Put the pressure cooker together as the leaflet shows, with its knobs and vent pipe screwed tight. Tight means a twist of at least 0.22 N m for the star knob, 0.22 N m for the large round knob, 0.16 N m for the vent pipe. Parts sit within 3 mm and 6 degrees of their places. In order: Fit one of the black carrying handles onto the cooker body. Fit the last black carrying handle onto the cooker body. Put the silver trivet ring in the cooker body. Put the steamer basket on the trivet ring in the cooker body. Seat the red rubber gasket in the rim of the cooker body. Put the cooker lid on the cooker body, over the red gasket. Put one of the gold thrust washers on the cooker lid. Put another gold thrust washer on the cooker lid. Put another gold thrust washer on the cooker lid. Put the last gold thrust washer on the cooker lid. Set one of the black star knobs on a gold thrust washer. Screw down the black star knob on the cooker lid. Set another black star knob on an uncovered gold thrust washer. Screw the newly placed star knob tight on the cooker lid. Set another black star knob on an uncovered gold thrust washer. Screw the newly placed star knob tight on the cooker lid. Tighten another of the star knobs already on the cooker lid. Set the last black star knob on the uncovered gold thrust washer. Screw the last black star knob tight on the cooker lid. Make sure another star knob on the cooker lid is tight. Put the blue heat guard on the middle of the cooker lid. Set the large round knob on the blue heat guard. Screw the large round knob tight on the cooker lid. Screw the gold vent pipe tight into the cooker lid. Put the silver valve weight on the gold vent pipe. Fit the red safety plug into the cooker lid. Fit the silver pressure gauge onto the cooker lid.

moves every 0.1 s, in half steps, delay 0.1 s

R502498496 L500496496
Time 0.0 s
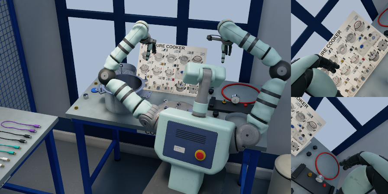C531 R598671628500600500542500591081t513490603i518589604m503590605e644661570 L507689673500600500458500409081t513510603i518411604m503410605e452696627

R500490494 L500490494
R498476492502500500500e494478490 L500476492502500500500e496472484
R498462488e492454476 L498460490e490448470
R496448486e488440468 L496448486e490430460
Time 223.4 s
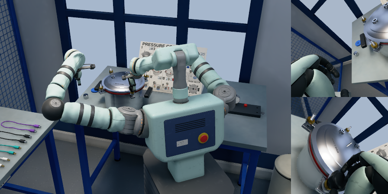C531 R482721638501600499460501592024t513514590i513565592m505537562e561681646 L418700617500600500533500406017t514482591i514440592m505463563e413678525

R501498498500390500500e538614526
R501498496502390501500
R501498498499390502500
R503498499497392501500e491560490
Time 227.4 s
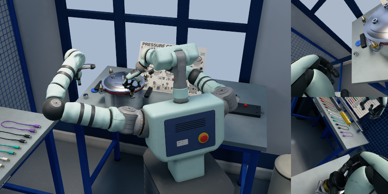C531 R482721638500600499401500486020t514517591i514561592m505537562e569711652 L418700617500600500533500406017t514482591i514440592m505463563e413678524

R503498499500578500500t499506498i501492497m500500497e509466505
R504496499500594500500
R504496499500598500500t501508498i501491497m500500497
R504496499500598500500e473420486
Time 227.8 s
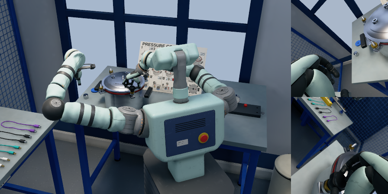C531 R482721638501600499406501533019t513517590i514560591m505537560e570704652 L418700617500600500533500406017t514482591i514440592m505463563e413678524

R504496499502598501500m500500497
R505496498502598501500
R505496498500598500500
R505496498500598500500m500500498
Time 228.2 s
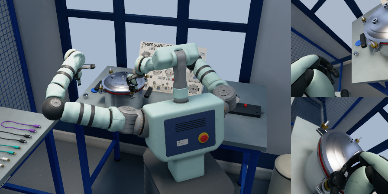C531 R482721638500600499453501588018t514518590i514560592m505537556e563684647 L418700617500600500533500406017t514482591i514440592m505463563e413677524

R505496498503590499500e437430431
R504494499503556499500
R504494499502520501500m500501498
hold
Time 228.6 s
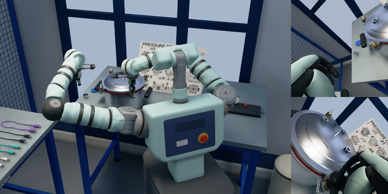C531 R482721638500600500512500599018t514518590i514560592m505537555e552668635 L417700617500600500533500406017t514482591i514440592m505463563e413678525

hold
R505494498500496500500t500505499i501493498
R505494498500494500500t500502499i500498499
Rt500499500i500501500m500500501
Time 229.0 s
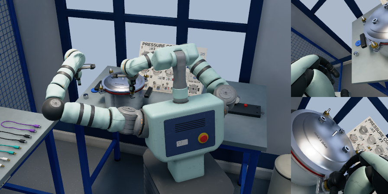C531 R482721638500600500513500599019t514517591i514560592m505538553e552668635 L417700617500600500533500406017t514482591i514440592m505463563e413678525

Rt499498500
Rt499498500i500502500
Rt499497500i500502500
Rt499495500i499506500m500499501
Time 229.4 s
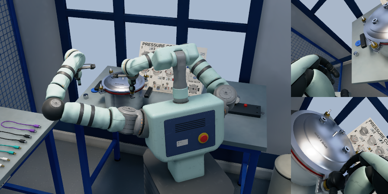C531 R483721638500600500512500599022t514515591i514562592m505538554e552668635 L418700617500600500533500406017t514482591i514440592m505463563e413678525

Rt499497500m500499504
Ri500503499m500499506
R504486499m500500506
R504470499m500500504
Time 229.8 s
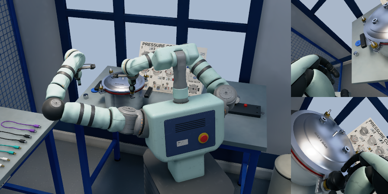C531 R483721638500600500512500599028t513512591i513567592m505537558e552668635 L418700617500600500533500406017t514482591i514440592m505463563e413678525

R524468515500496500500t500498500i500501500
R555478536500492500500m500500501
R581488552500490500500m500500501e583514552
R593494560500490500500
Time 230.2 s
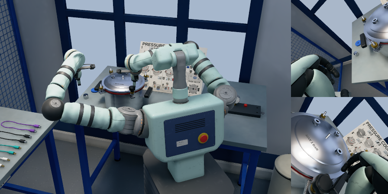C531 R488716642500600500509500600029t513510591i513568591m505537562e559665638 L417700617500600501533500406017t514482591i514440592m505463563e413678525

R595496561500490500500
R597496557499490497500
R598494553499490497500e605532528
R601492550500490500500e610536519
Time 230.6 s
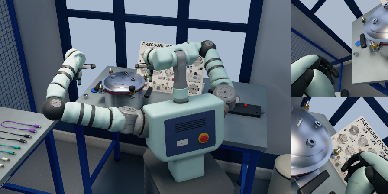C531 R509715656499600500500500600030t513510591i513568591m505537562e582670648 L418700617500600500533500406017t514482591i514440592m505463563e413678525

R604492547500490500500e611538509
R606492543501490498500e608538500
R604490543501490498500
R604490543499488497500
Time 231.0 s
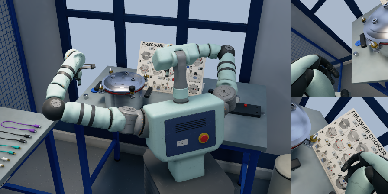C531 R531714666499600500492500600030t513510591i513568591m505537562e608678650 L418700617500600500533500406017t514482591i514440592m505463563e413678524

R604492541499488497500
R604494541500490500500
R604496541500490500500
R604498541501490498500
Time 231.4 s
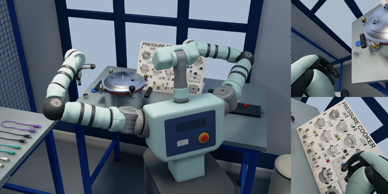C531 R554713676499600500483500599030t513510591i513568591m505537562e631684642 L418700617500600500533500406017t514482591i514440592m505463563e413678524

R604502543501490498500
R604504543500490500500
R604508543500488500500
R602510542501488498500
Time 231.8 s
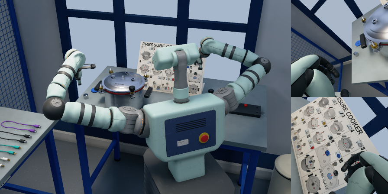C531 R577714686500600500475500597030t513510591i513568591m505537562e648686629 L418700617500600500533500406017t514482591i514440592m505463563e413678524

R598516547501488498500
R590526553500488500500
R578538561500488500500
R567548570503488499500
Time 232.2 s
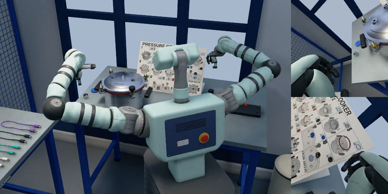C531 R598718697500600499466501594030t513510591i513568591m505537562e654685620 L418700617500600500533500406017t514482591i514440592m505463563e413678524

R550558575503488499500
R534564578501488498500
R521568579501488498500
R511570578503490499500
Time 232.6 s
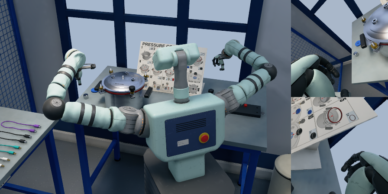C531 R610731713500600499458501591030t513510591i513568591m505537562e651693627 L418700617500600500533500406017t514482591i514440592m505463563e413678525

R506560561503492499500
R501540540503494499500
R497520520503496499500
R496504505
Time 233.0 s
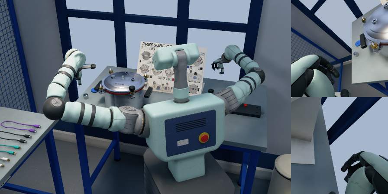C531 R613744728500600499452500588030t513510591i513568591m505537562e642703637 L418700617500600500533500406017t514482591i514440592m505463563e413678524

hold
hold
hold
hold
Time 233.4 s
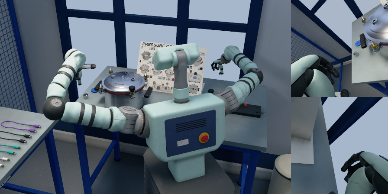C531 R612745728500600500451500587030t513510591i513568591m505537562e641704638 L418700617500600500533500406017t514482591i514440592m505463563e413678524

R498498499
R498496499
hold
R499496497
